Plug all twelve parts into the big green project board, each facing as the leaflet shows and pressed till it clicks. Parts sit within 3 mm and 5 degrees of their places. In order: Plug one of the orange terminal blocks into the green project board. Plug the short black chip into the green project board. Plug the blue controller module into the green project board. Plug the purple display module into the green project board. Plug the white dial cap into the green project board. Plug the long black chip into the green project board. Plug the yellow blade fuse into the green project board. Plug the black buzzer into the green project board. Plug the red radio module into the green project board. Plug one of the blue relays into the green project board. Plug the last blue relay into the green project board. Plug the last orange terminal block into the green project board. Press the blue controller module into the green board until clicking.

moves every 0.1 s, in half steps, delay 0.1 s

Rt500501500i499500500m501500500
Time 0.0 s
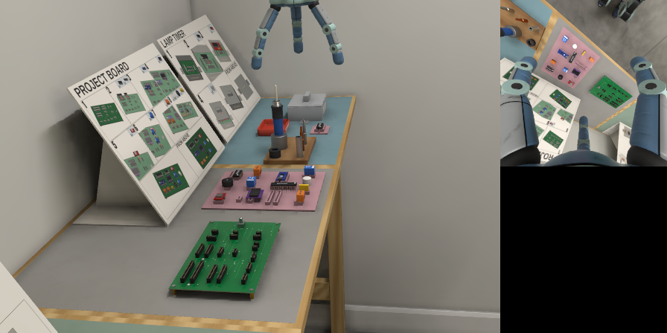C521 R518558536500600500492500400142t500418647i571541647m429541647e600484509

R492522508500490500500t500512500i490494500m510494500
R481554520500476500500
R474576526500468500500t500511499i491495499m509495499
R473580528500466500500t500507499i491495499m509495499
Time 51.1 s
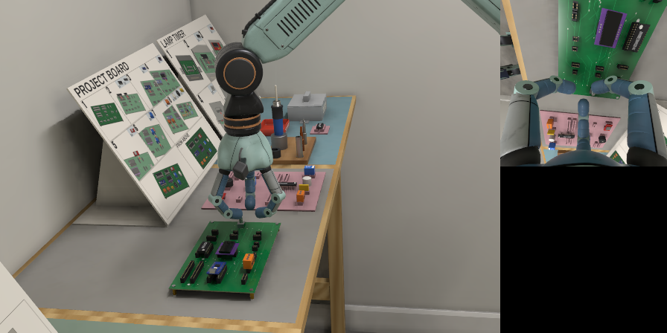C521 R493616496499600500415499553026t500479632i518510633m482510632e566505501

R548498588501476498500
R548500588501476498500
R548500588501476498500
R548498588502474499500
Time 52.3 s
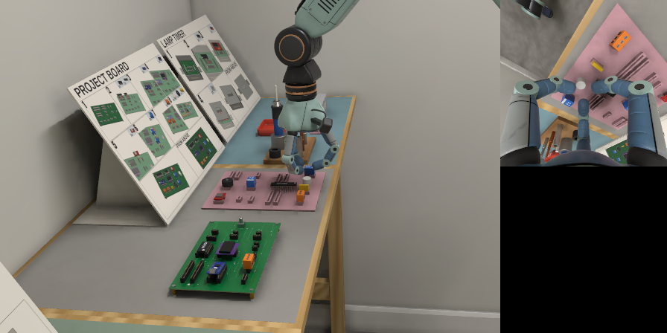C521 R519618546500600500400500509026t500479632i518510633m482510632e578497520

R502504501
hold
R500502500
hold
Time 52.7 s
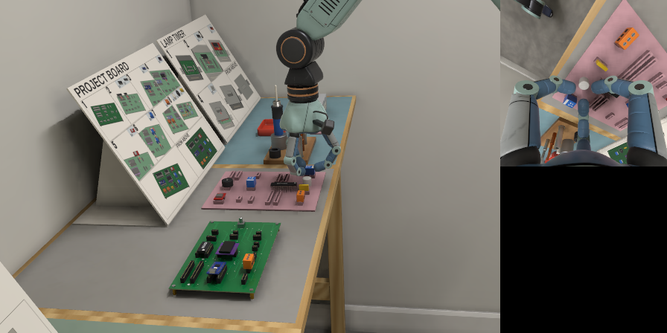C521 R520619546500600500400500509026t500479632i518510633m482510632e578497520

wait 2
Rt500498500i501501500m498501500
hold
R500506500
R500516500
R498520501i501500500
R498518501
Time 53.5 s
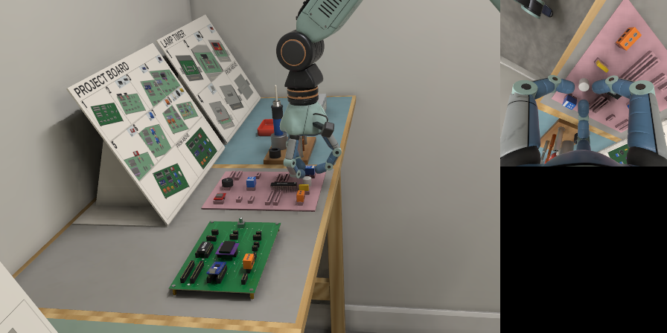C521 R520621546500600500400500509030t500477632i519511633m480511632e576498521

R500512500
hold
hold
hold
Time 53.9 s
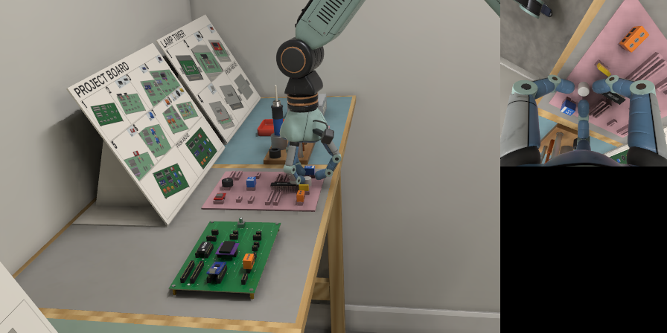C521 R520623546500600500400500509030t500477632i520511633m480511632e575499521

Rt500505500i495498500m504498500
hold
Rt500505500i495498500m504498500
Rt500504500i495497499m504498500
Ri495497499m504498500
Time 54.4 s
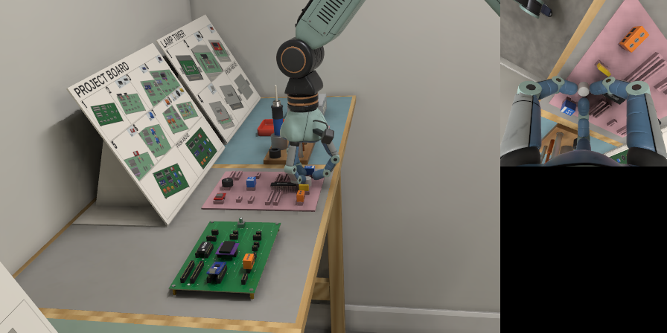C521 R520623546500600500400500509019t500482632i515509633m484509633e575499521

Rt500503500i496497500m504498500
Rt500504500i496497500m504497500
Rt500504500i496498500m504497500
Rt500499500i498499500m502499500
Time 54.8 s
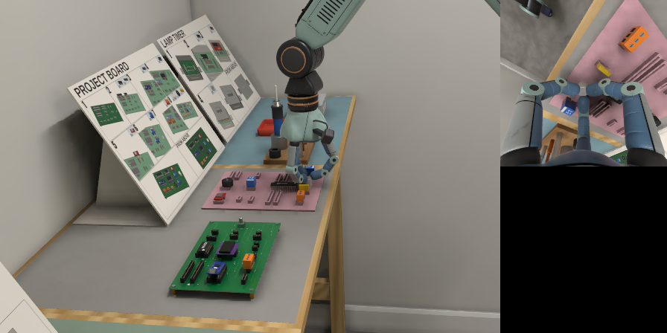C521 R520623546500600500400500509012t500485633i511506633m488507633e575499521

Rt500501498i497498497m503498497
Rt500503498i495497496m505497496
Rt500503498
R500496500
R500490500
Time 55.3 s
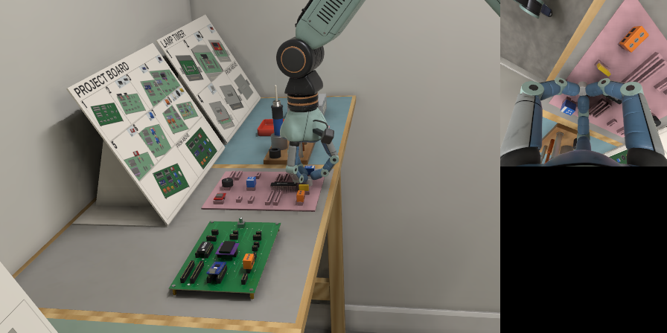C521 R520623546500600500400500509011t500485632i511506633m488507633e575499521

R500478500
R500464500
R499466498
hold
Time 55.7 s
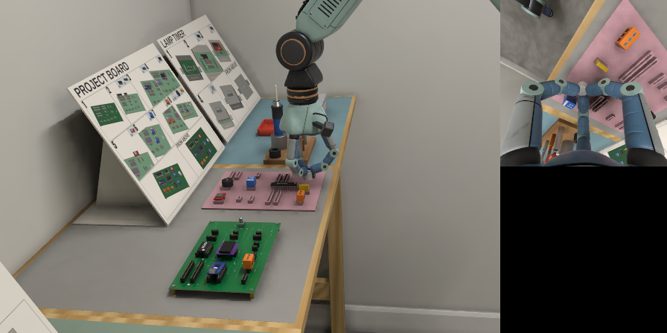C521 R520619546500600500400500509011t500485632i511506633m488507633e578497520

R498496501
hold
hold
R490490486
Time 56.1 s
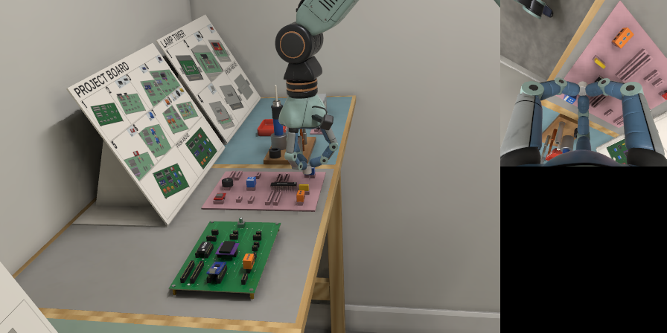C521 R519617546500600500400500509011t500485632i511506633m488507633e579496520

R477480469
R466482451498500499500
R458492437
R451496429498500499500
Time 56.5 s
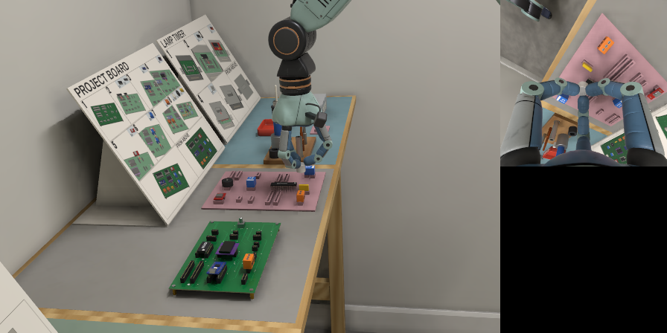C521 R514613538501600499400501509011t500485632i511506633m488507633e577497516

R447496421498500499500
R444500420496500499500
R442502419496498499500
R443502421
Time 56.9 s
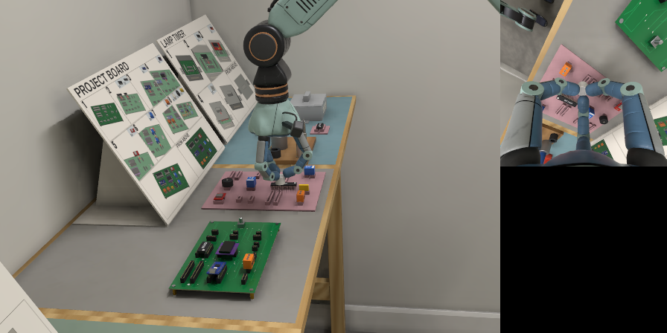C521 R502613521502600497400502509011t500485632i511506633m488506633e570501510

R445500422498500499500
R452500430496500499500
R459502441496500499500
R469504457
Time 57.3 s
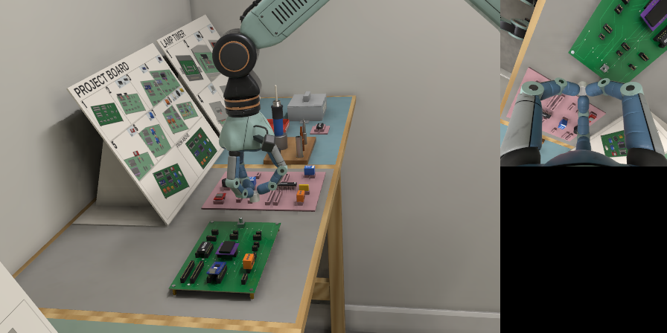C521 R492613507503600496400504508011t500485632i511506633m488506633e565506506

R479506470
R487508485
R494508493
hold
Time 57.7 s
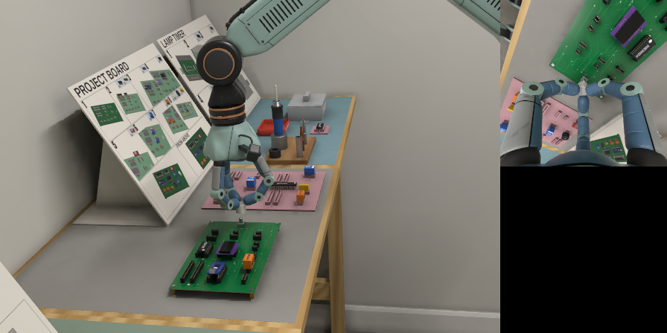C521 R487614500504600495400504508011t500485632i511506633m488506633e561510503

R499504498
hold
hold
hold
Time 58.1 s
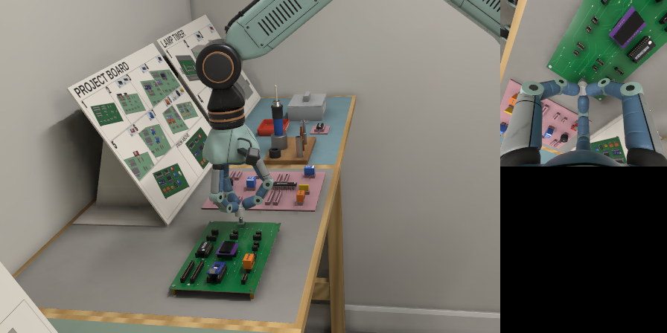C521 R487615499503600495400504508011t500485632i511506633m488506633e561511503

R502502499
R502504499499500498500
R500504500
R498506501
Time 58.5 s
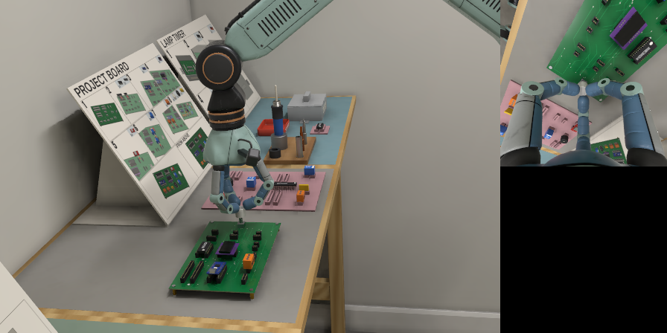C521 R487616499504600495400505508011t500485632i511506633m488506633e560511503

R500506500
R502504499
hold
hold
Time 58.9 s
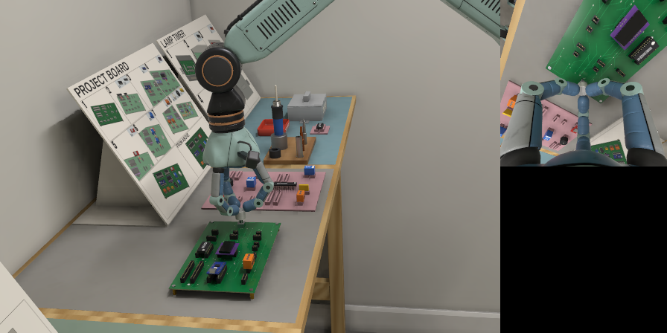C521 R487617499504600495400505508011t500485633i511506633m488506633e560511503

hold
R500510500498500501500
R500518500496500499500
R498520501t500504498i496498497m504498498
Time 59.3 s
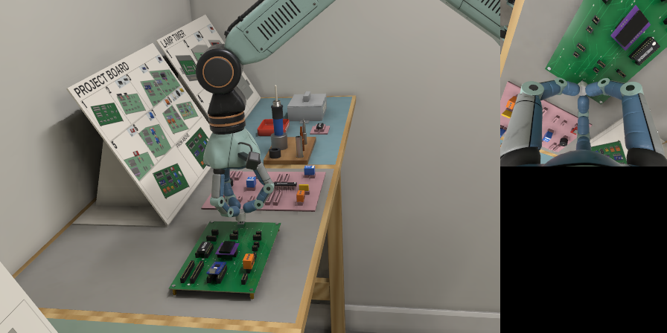C521 R487618499504600494400504508011t500485632i511506633m488506632e560512503

R498520501
R500518500
hold
R500508500
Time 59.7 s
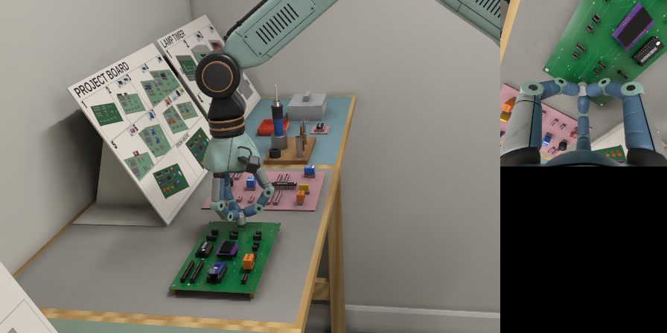C521 R487619499504600493400505508012t500485632i511506632m488506632e559513504

R500506500
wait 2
R500504500t500502499i498499499m502499499
Rt500500499i500499500m500499500
Rt500498500i502501500m498501500
R500502500t500496500i504502500m496502500
R500494500
R500484500t500499500i504502500m497502500
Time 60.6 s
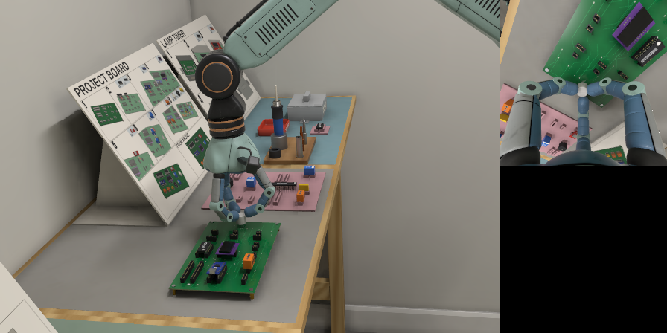C521 R487619499505600493400505508018t500481632i514507632m485508632e559513504

R500474500i502502500
R501472502
R511482516
R520492534502502501500
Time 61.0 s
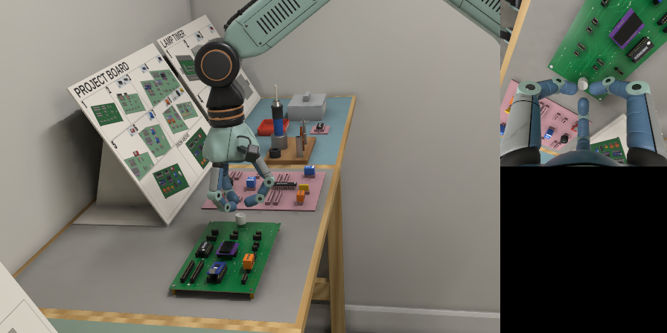C521 R487614500504600493400505508021t500482632i516509632m484509632e560511504

R530496556502504501500t500499500
R539496572502504501500
R547500587505504503500
R551502592505506503500
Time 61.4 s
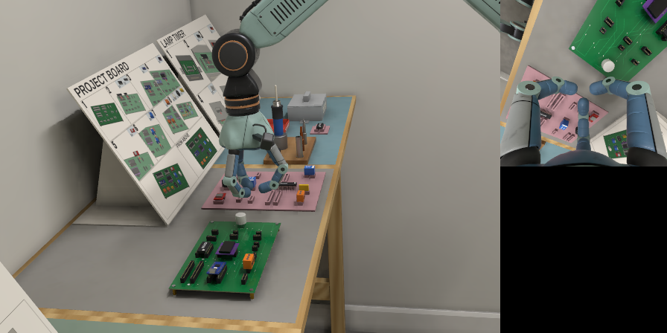C521 R494613513503600495401503511021t500481632i516509632m484509632e565506508

R553502593505506503500
R550504590504504501500
R546508583506504500500
R539512572
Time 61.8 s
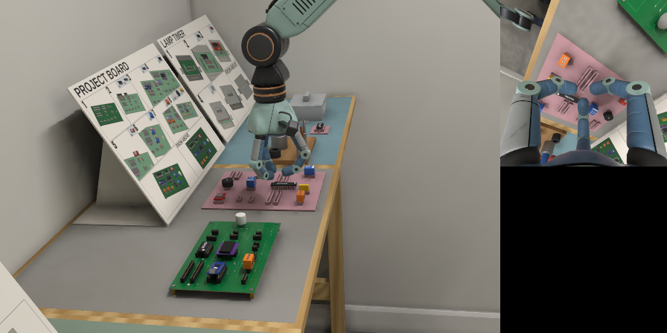C521 R506615535500600498401501515021t500481632i516509632m484509632e573500516

R529516552504502501500
R519518532
R511516518502502499500
R507512509
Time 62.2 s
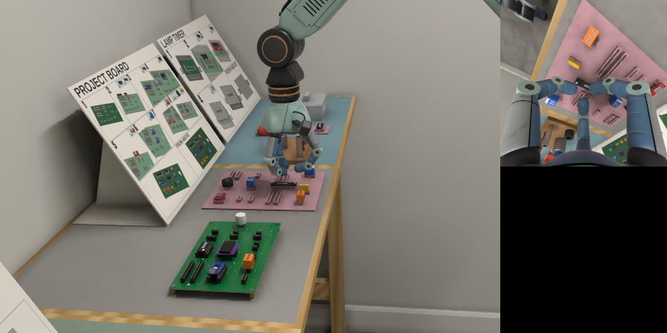C521 R511618543500600500401500516021t500481632i516509632m484509632e574500519

hold
R500502500
hold
R500500500
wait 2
R500514500
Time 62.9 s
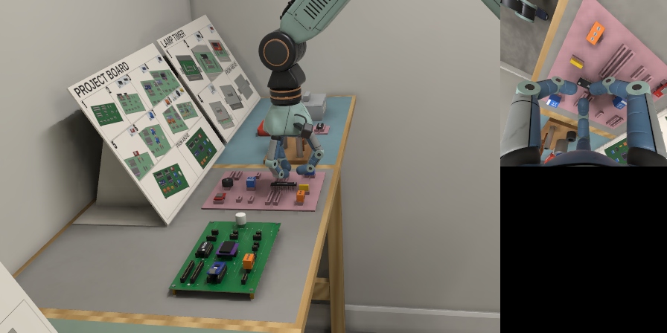C521 R512619544500600500401500517021t500481632i516509632m484509632e573500520

R499528498
R499528498
R502520499
R502512501
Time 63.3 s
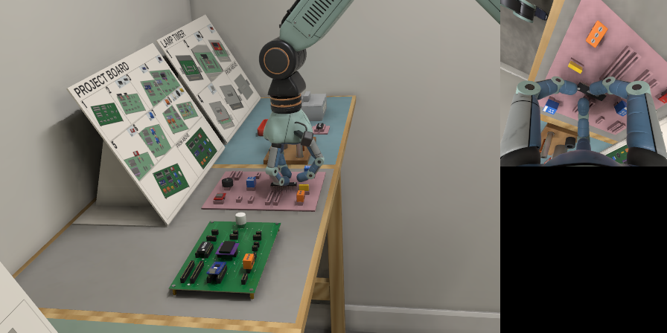C521 R511623543500600500401500517021t500481632i516509632m484509632e571502520

hold
hold
hold
Rt500505500i496498500m504498500
hold
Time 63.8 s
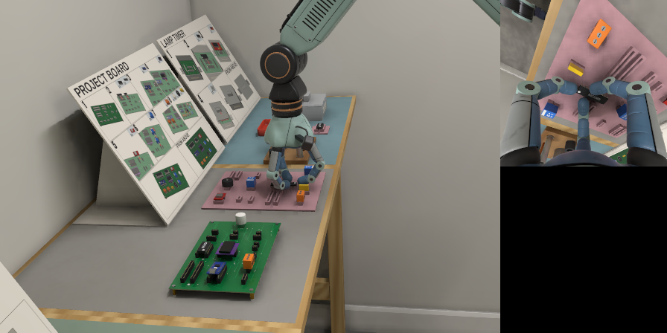C521 R512625544500600500401500517020t500482632i515509632m484509632e571503521

Ri496498500
Rt500504500i501500500m500501500
Rt500500499i498499499m502499499
Rt500502499i495497497m505497497
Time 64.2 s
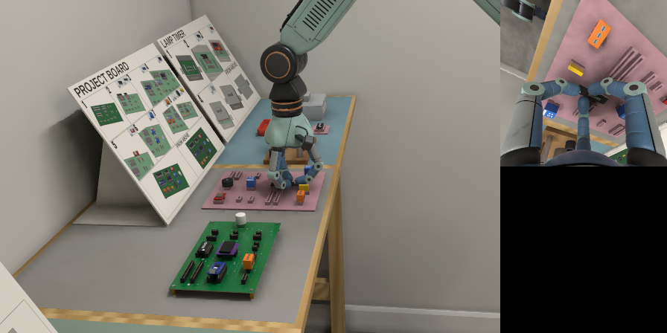C521 R512625544500600500401500517015t500486632i514508633m486508633e571503521

R500496500t500501499i495497497
R499488498
R499478498t500502498m505498497
R499466498
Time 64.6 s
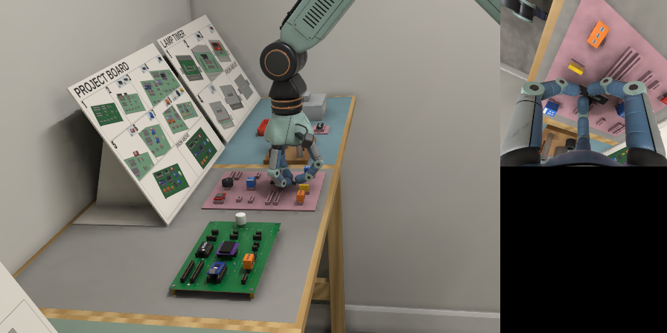C521 R512623543500600500401500517014t500486632i514507633m486507633e571502520

R498468501
hold
hold
R500500500
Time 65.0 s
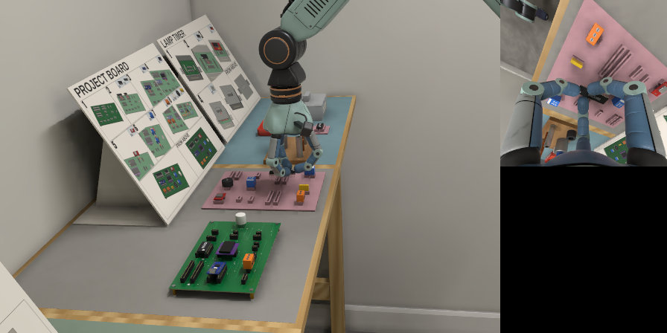C521 R512618543500600500401500517014t500486632i514507633m486507633e574500519

hold
R495494491500506500500
R489486476500514500500
R479482456500524500500
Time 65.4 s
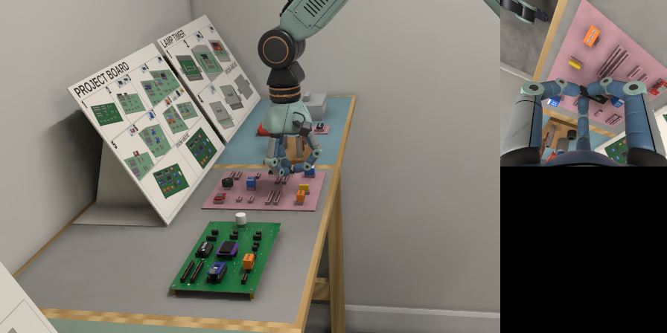C521 R511617542500600500402500520014t500486632i514507633m486507633e574500519

R468486436501536502500
R460494422501544502500
R454500411498550501500
R451502406498554501500
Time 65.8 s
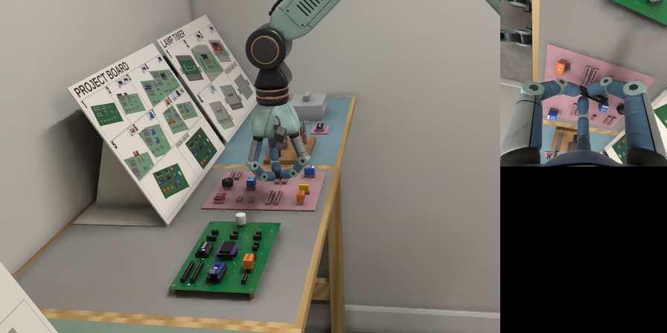C521 R504615528500600501411499546014t500486632i514507633m486507633e573500514

R449502406501554502500
R451500406501554502500
R453498405499554502500
R453498405499554502500
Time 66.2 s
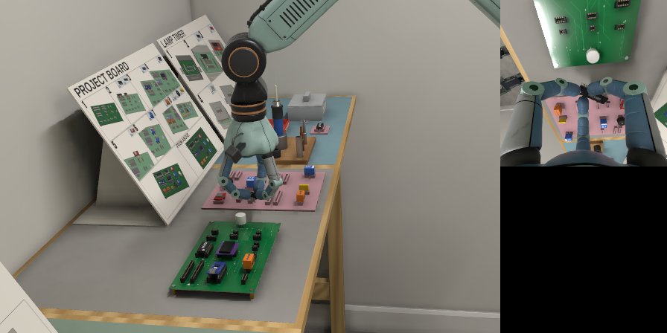C521 R492615504499600501441499581014t500486631i514507633m486507633e565505504

R453500405501554502500
R453500405500554500500
R452502403500552500500t500501499
R454502403501552502500
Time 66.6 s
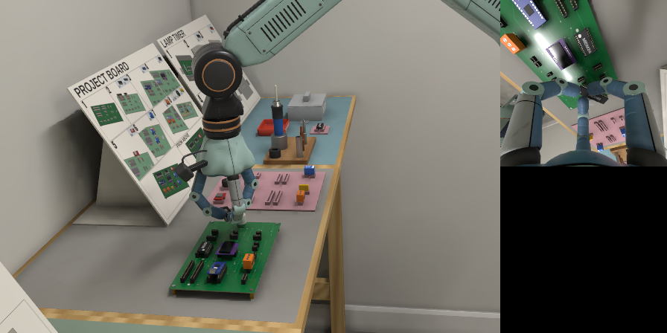C521 R482615486500600502472498596014t500486631i514507633m486507633e560511497

R455500405501554502500
R457500412499550502500
R463506421499542502500
R472510435501530502500
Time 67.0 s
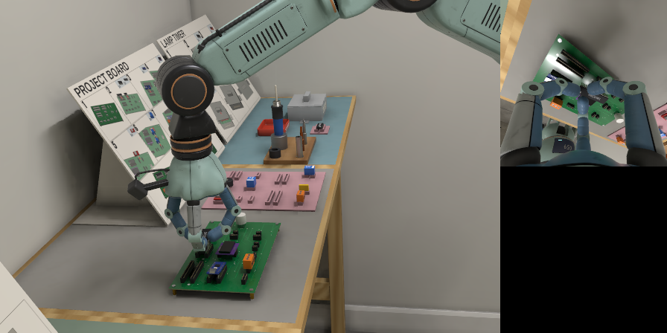C521 R472615464500600503514497599014t500486631i514507633m486507632e552526485

R480514458500514500500
R487516477t500501500
R493518490
R497516497
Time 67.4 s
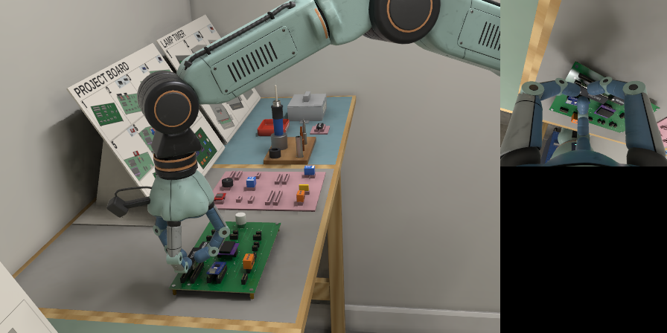C521 R469618458500600503520497598014t500486631i514507633m486507632e549532481

R498508499m505499497
R498504499
Ri494499497
hold
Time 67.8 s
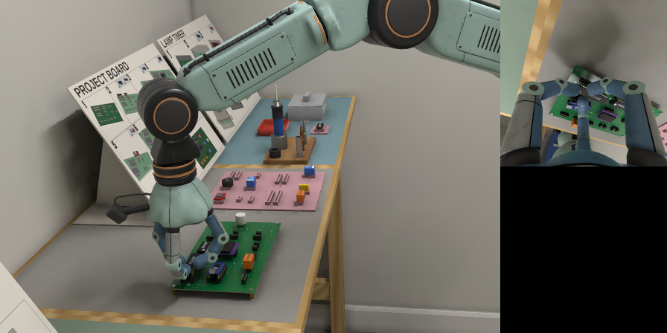C521 R468620458500600503520497598014t500486632i514507633m486507632e549534481

hold
R500500500499500502500
R500500500499500504500
hold
R500504500
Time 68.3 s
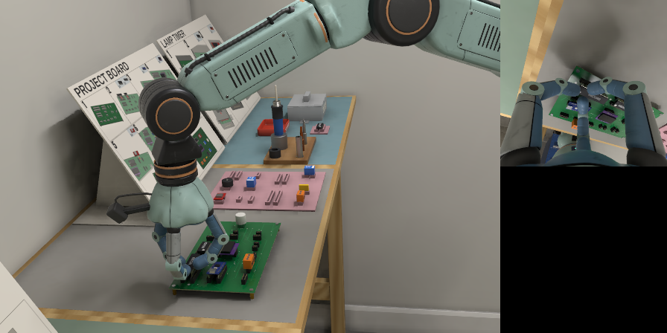C521 R468620458498600502520498598014t500486632i514507633m486507632e549533481

R500504500
R500504500
hold
hold
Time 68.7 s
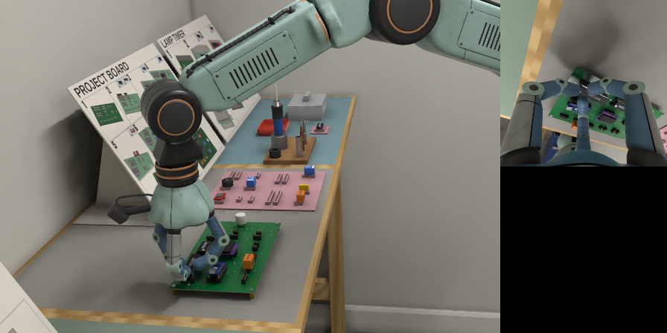C521 R468621457498600502520498598014t500485632i514507633m486507632e549533481

Rt500502499
hold
Rt500501499i496499498m504499498
Ri498500499m501500499
Rt500499500i501501500m499501500
Rt500497500i503502500m497502500
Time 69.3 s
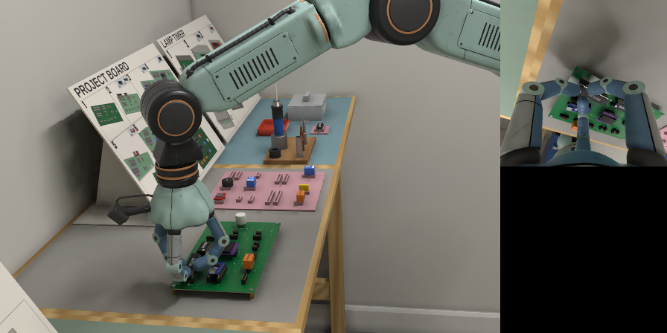C521 R468621457498600502520498598014t500485632i514506633m486507632e549533481

Rt500494500i505503500m495503500
Rt500493500i506504500m495504500
Ri504503500
hold
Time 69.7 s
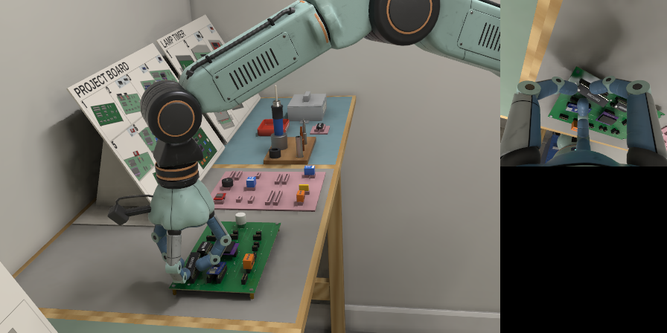C521 R468621458498600502520498598026t500479632i519510632m482510632e549533481

hold
Ri500501500
R500498500
R500488500
R500478500t500500501
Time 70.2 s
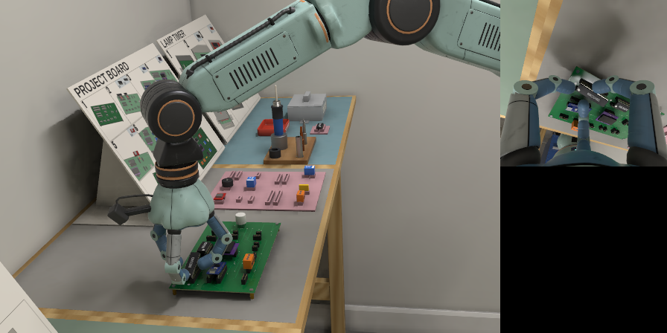C521 R468620458498600502520498598029t500477632i520511633m480511632e549533481

R500480500497500497500
R499488502495500495500
hold
R500498500
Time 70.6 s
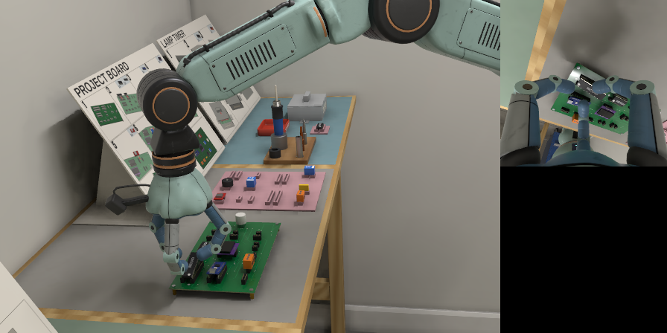C521 R468617458500600500520500598029t500477633i520511633m480511632e549533482

hold
R500500500
R499500502t500505500i496498500m504498501
R504500513
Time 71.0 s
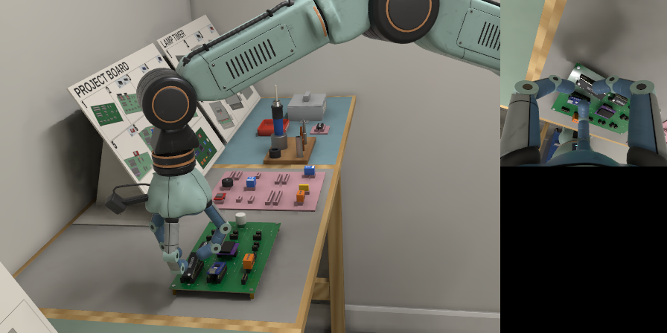C521 R468617458500600500520500598029t500478633i520511633m481511632e549532482

R506502521t500505500i496497500m504498500
R503502520t500504500i496497500m505497500
R501504512t500504500i496497500m505497500
R501508504t500504500i496498500
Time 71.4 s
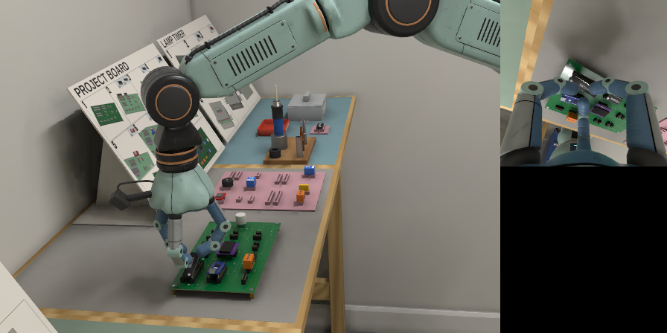C521 R469617461500600500520500598017t500484633i515508633m486508633e550531484

R502512499t500504500i495498500m505497500
R501516498t500504500i495498500m505497500
R499518498t500505500i496497500m505497500
R500522500t500505500i496497500m505497500
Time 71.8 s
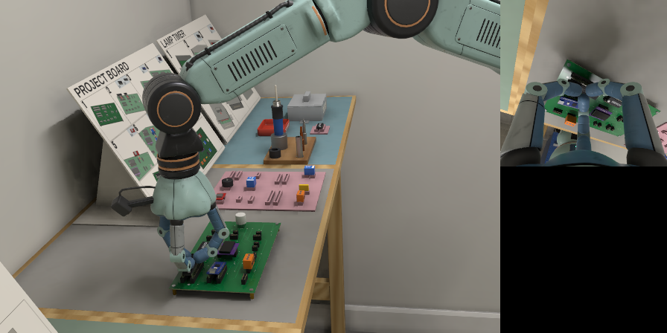C521 R469620461500600500520500598004t500490633i509506633m492505633e549531484

R500528500t500505500i496497500m504497500
R500528500t500505500i496498500
R500524500t500500499i499500500m501500500
R501516502t500505497i493496495m507496495
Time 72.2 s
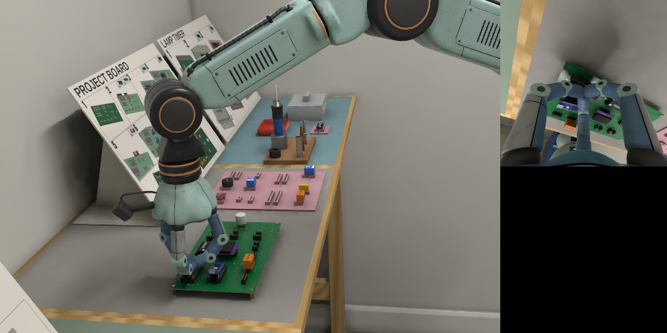C521 R469621461499600500520500598000t500493633i507504632m494504632e549532483

R501508502t500510493i487492489m513492489
R498502501t500514490i483490485m517490485
R500500500m517491485
R500500500t500512491i484491486
